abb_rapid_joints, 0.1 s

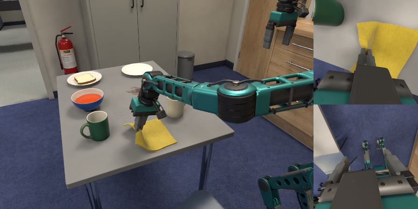R joints 117 0 -89 75 -64 98 -103, 403 73 1036, 0 0 -100, 0 -100 0, 94. L joints 57 81 -64 66 77 -68 -11, 419 675 790, 18 24 -95, 7 -97 -24, 4. Torso joints 91. Camera -240 869 1307, 79 -32 -52, -39 -92 -1
T_ROB_R: MoveAbsJ [116.9,-0.1,-88.8,74.9,-64.1,97.8,-103.0], vmax, fine, tool0;
T_ROB_R: g_MoveTo 94.0;
T_ROB_L: MoveAbsJ [56.7,81.3,-63.8,66.0,76.9,-68.1,-10.7], vmax, fine, tool0;
T_ROB_L: g_MoveTo 4.2;
Set_torso [90.9];

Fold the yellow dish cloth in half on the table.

T_ROB_L: MoveAbsJ [56.7,83.5,-64.7,79.6,66.3,-71.0,2.5], vmax, fine, tool0;
T_ROB_L: g_MoveTo 4.1;
